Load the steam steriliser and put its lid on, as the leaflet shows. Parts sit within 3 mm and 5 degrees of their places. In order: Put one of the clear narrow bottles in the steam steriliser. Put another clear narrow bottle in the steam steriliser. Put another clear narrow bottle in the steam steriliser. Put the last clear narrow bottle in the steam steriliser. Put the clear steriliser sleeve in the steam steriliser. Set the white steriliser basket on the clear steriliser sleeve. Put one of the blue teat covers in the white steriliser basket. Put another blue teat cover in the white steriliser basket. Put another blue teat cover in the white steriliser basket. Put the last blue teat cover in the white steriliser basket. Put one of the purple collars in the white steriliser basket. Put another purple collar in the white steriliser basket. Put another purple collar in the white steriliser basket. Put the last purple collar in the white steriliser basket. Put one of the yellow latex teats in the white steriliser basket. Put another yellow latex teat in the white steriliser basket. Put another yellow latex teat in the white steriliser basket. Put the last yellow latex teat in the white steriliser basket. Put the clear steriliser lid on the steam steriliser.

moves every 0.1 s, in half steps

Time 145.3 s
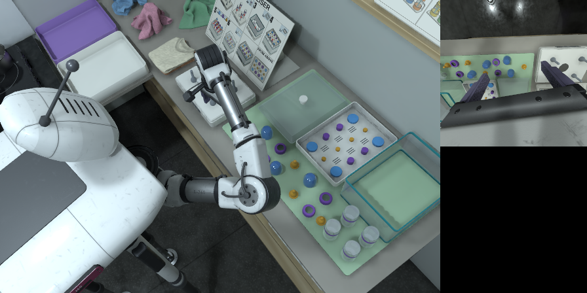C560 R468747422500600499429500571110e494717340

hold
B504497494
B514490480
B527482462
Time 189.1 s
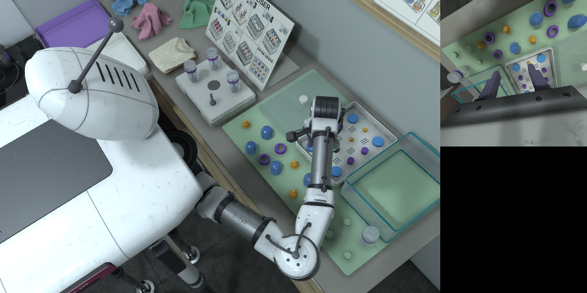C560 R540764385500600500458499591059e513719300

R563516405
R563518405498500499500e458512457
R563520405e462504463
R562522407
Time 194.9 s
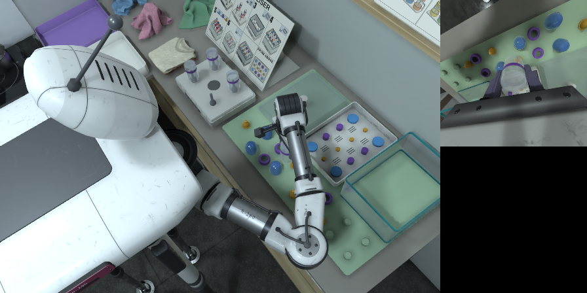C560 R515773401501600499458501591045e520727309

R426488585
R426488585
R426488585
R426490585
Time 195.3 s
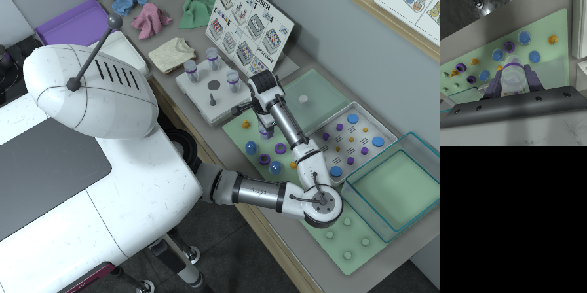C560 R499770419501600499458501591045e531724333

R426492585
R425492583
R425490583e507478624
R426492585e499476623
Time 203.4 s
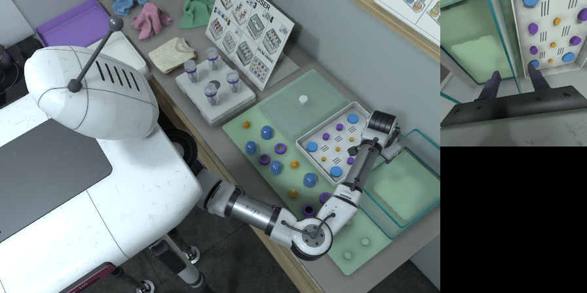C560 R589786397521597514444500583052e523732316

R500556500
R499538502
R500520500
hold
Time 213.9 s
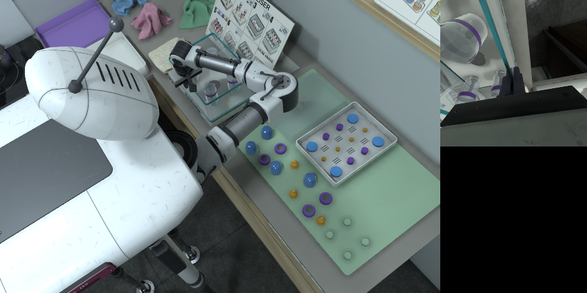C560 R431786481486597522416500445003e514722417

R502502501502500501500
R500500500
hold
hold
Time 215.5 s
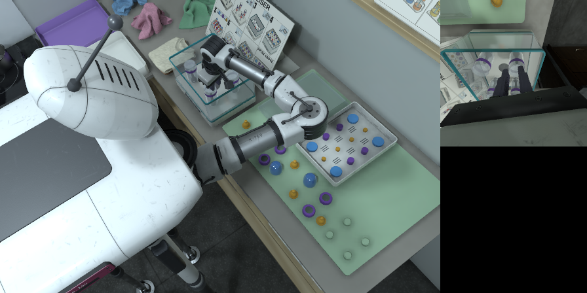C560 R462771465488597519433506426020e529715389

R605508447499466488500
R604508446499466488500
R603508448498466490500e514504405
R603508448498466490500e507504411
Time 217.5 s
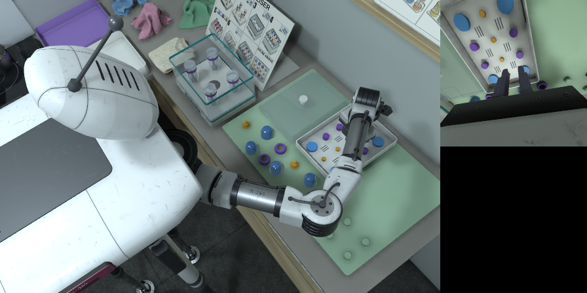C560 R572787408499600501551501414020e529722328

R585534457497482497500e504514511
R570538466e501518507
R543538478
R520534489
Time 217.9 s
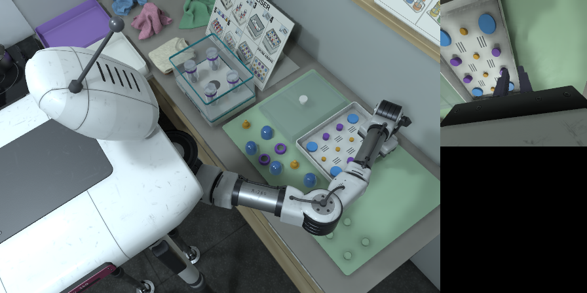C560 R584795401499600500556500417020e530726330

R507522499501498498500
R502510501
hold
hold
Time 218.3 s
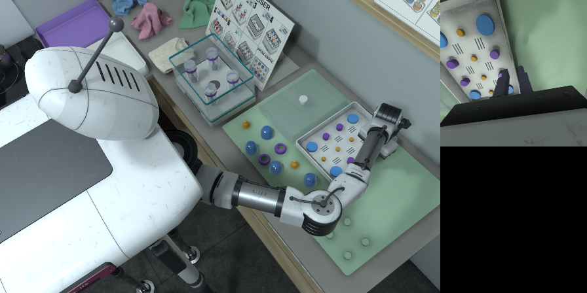C560 R585797401500600500557500418020e530728330

R497524501500500500495
R496546500
R497558501
R500554500500498500505e499520506
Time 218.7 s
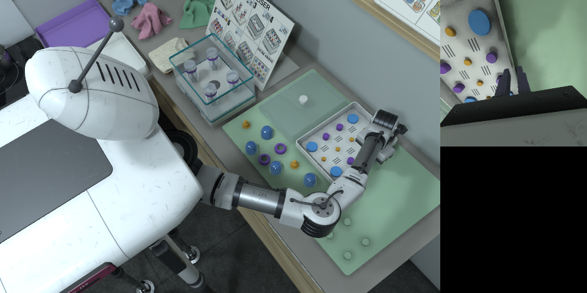C560 R584806401499600500557500418015e530732331

R500540500e499514506
R500522500
R500510500
hold
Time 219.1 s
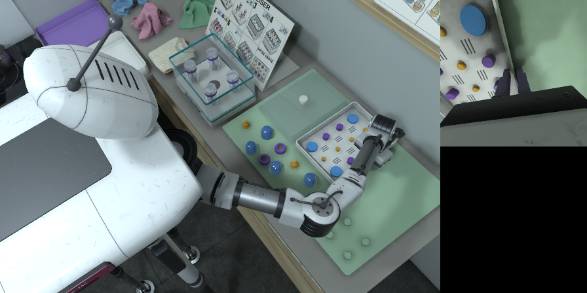C560 R584811401500600500557500418015e529734331

hold
hold
hold
hold
R500500500500500500485
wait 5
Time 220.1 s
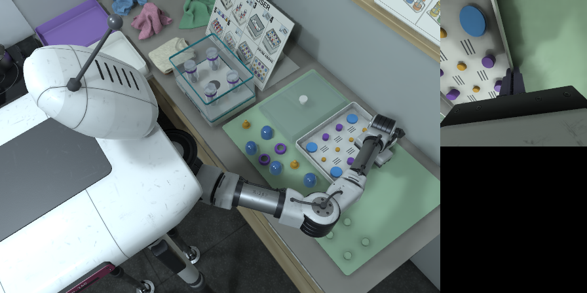C560 R584811401500600500557500418003e529734331

hold
hold
R500486500
R500468500
R497440503500502500500
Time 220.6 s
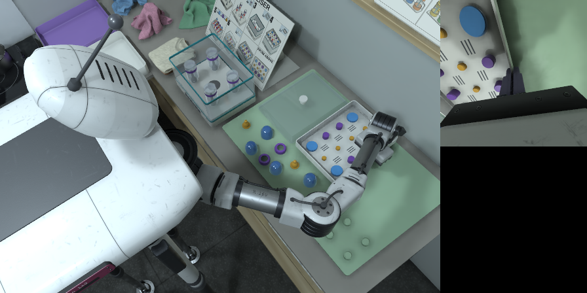C560 R584806401500600500557500418003e529733331

R491418505e500456489
R471408515502508501500e500452489
R451410526502514501500e499452488
R432420535500522500500
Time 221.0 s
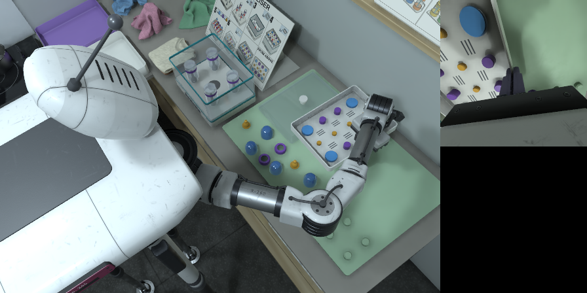C560 R577787405501600500551499414003e529723329

R419434543501528503500
R411444546501530503500
R406454547501532503500e502472510
R404460551501532503500e503472512
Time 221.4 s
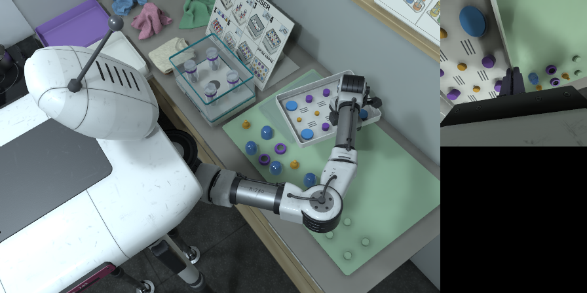C560 R558776415501600499529499404003e529717329

R404466553501532503500e506480520
R402470552502532501500e506480525
R400472551502532501500e508480532
R400476551501530503500e509480539
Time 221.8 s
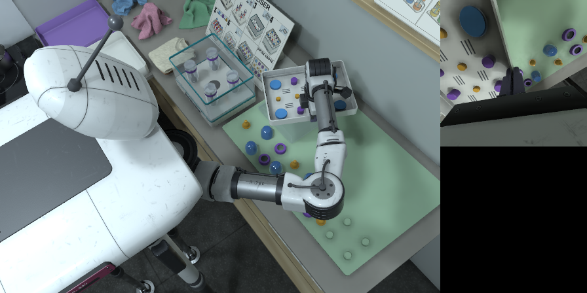C560 R537770425501600499505499400003e531712335

R402478552501530503500e510482546
R401480554502532501500e509482552
R399482553502532501500e508480561
R399484553502532501500e506478564
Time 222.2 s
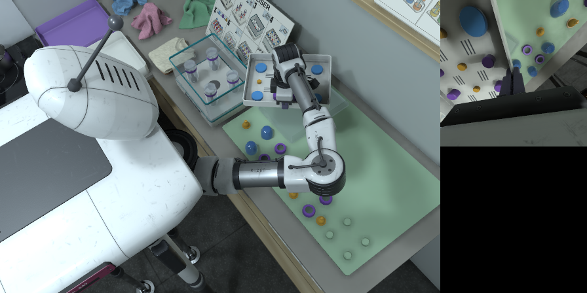C560 R515766437500600499482499402003e533707347

R399484553502532501500e504478570
R399486553502532501500e499480579
R397488552504532502500e495482583
R399490553502532501500e491480588
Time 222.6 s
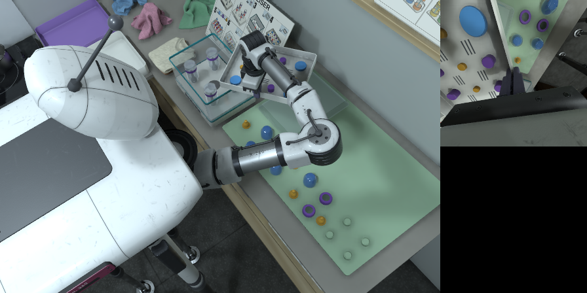C560 R494763448500600500459500409003e532703364

R400492551502532501500e485480592
R400494551502532501500e478480593
R399494553502530501500e470478596
R397496552502530501500e465484596
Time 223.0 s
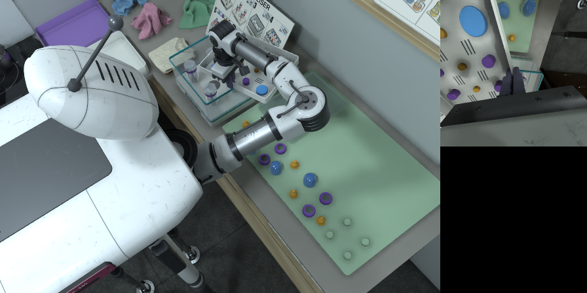C560 R472762459500600499438499421003e528698385

R397498552502532501500e459486596
R399500553502532501500e451486594
R399500553502530501500e445488592
R400504551503526499500e441494587
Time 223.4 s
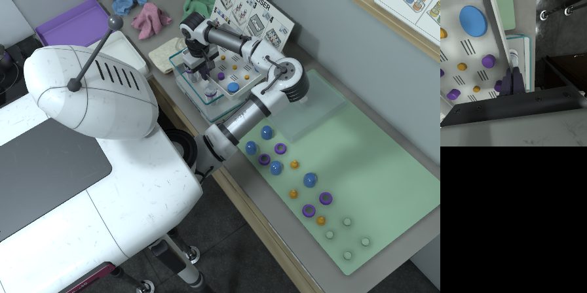C560 R451762470500600499422499438003e517695406

R403508548503520499500e439500582
R417512542502510501500e443504568
R433514536502504501500e451506555
R457518522
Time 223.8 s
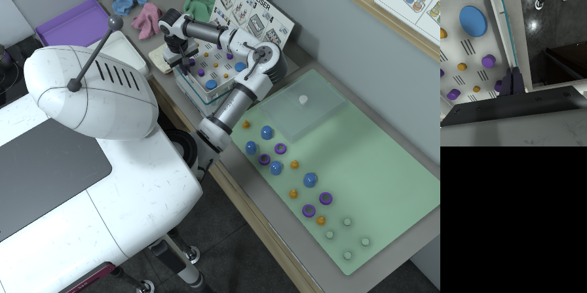C560 R434766478500600499417499444003e505696421

R477518512
R494514504
R500510500
R500506500
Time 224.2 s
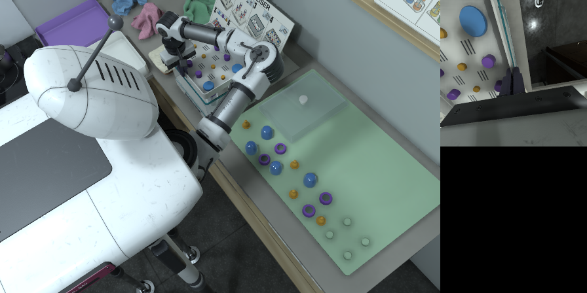C560 R433769479500600500417499444003e503698424

hold
R500500500
hold
R500500500501500498500
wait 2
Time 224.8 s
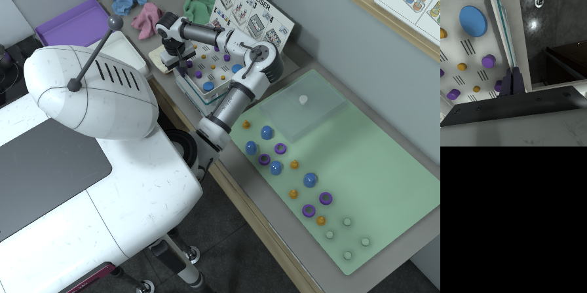C560 R432769479500600500417500444003e503698424

R502504501501502498500
R502510501502502496500
R500514500
R500514500
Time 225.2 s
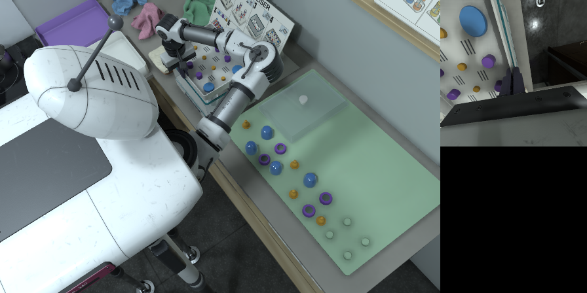C560 R433771480501600500417501445003e502699425

R501514498501502498500
R501514498
R500514500
R501512503
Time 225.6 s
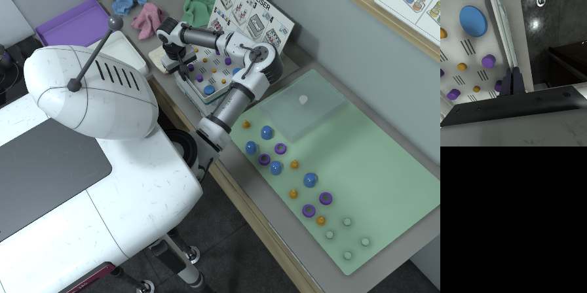C560 R433774479502600500416501445003e502701425

R500508500
R500504500
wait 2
R500504500500500500514
R500504500500500500513
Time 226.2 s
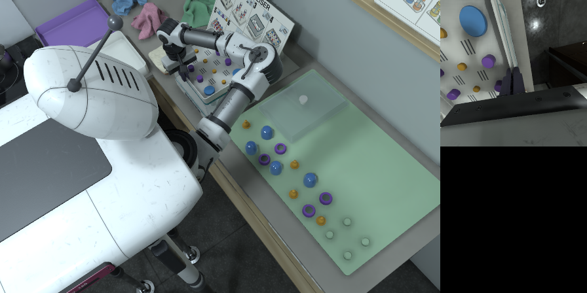C560 R433775479502600500416501445003e502701425

hold
hold
hold
hold
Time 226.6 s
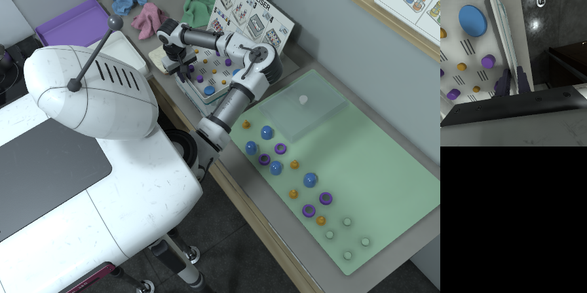C560 R433776479502600500416501445016e502701426

hold
hold
R500478500500500500538e497482497
R504456495e504470486
R529450474500504500500e528468462
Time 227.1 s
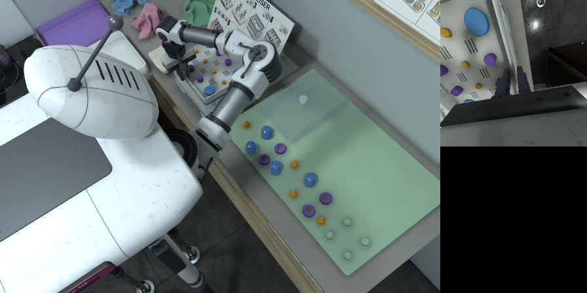C560 R433771479502600500416502445016e502698424

R555458446499510502500e550472437
R573472430499516502500e564474417
R579486422500520500500e571502411
R580498420500522500500e573524406
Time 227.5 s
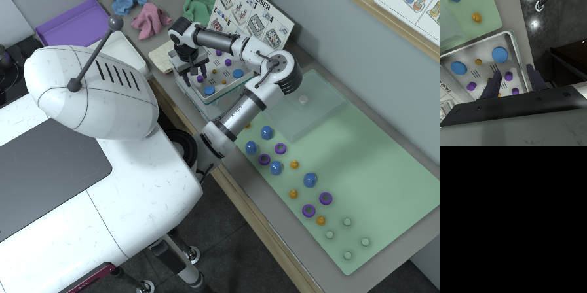C560 R447764465501600500411501454054e515694408

R580504420499524502500
R582510421499524502500
R580516420500524500500e545504386
R579524422498524499500e537506385
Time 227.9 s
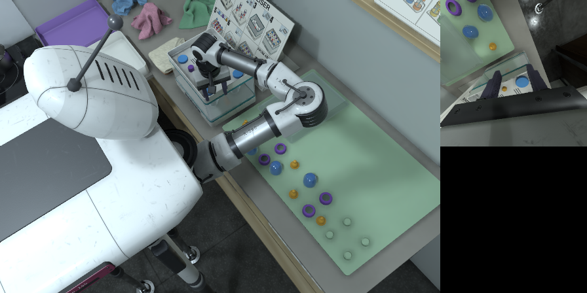C560 R464766448500600501404500471054e528698385

R578532424498524499500e528510385
R575544426497524501500e522520389
R570556433500522500500e514524397
R560572439500522500500e508534414
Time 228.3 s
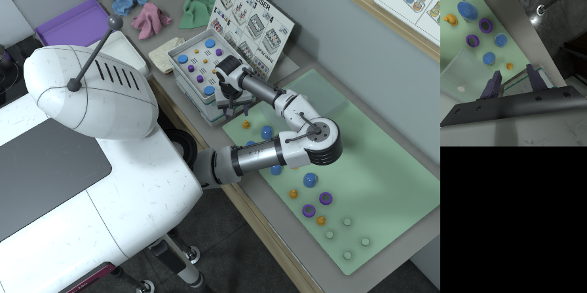C560 R480775433500600500401500488054e532701361

R549582450500522500500e505536432
R533586467498516499500
R520580480498508499500
R510562492
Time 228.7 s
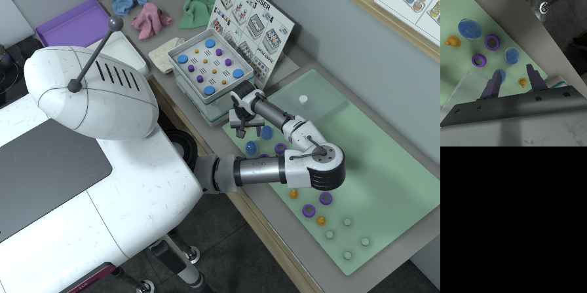C560 R487793425500600499400500499054e534710351

R504544495
R500524500
hold
R500502500
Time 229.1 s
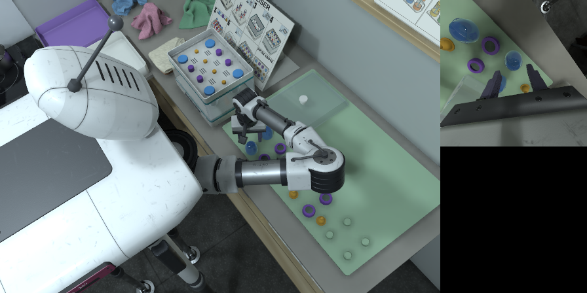C560 R488799425500600499400500500054e534714352

hold
R500500500
hold
R500502500
R500520496
R498540490e503516499
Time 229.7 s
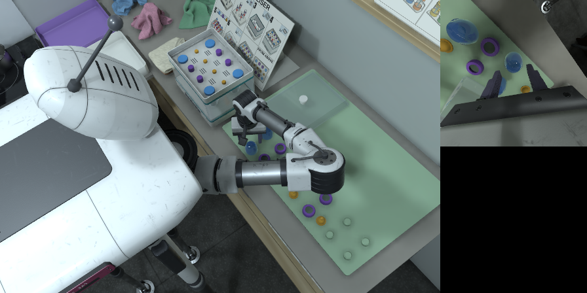C560 R488802424500600499400500500054e534715352

R500550491e502526501
R500550496e501530507
R498536499e502522505
R500518500e502510501
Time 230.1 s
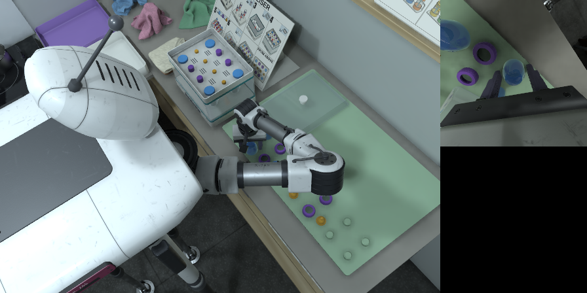C560 R488811423500600499400500500054e534720353

Re500506500
R500502500
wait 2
R500500500500500500460
R500500500500500500460
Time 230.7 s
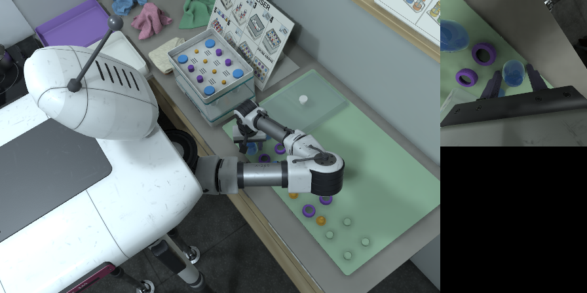C560 R488812423500600499400500500054e534721353

R500500500500500500460
R500500500500500500460
R500500500500500500490
R500500500500500500490
R500500500500500500490
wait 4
R500476500
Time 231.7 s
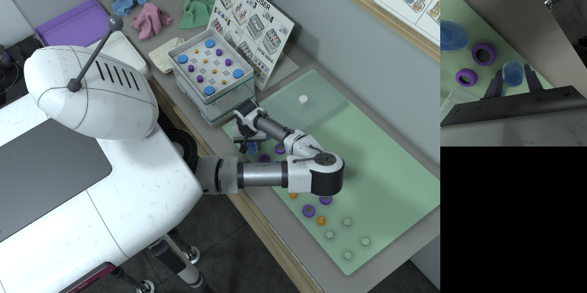C560 R488812423500600499400500500044e534721353

R499448502e499464493
R496420509500502500500e498452495
R494402519500504500500e497444503
R490396531500506500500e494444517
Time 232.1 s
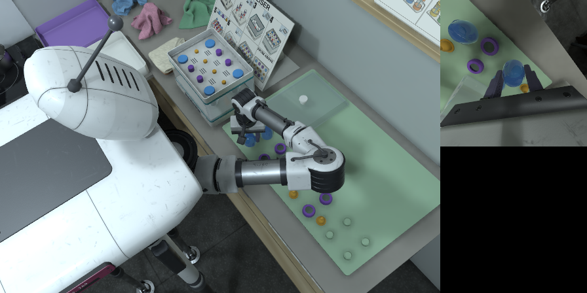C560 R487796425500600500400500501044e534712352

R485398544500508500500e494446532
R478406558499508502500e494456552
R475412570499508502500e493464569
R472424582500508500500e488466585
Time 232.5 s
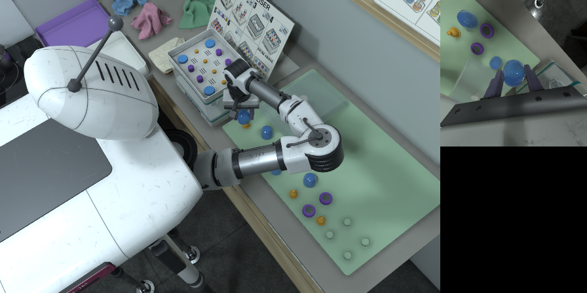C560 R483775436500600499400500507044e532702362

R469436589500508500500e482468593
R467448597500506500500
R465456601502506501500
R464466604502508501500e466486599
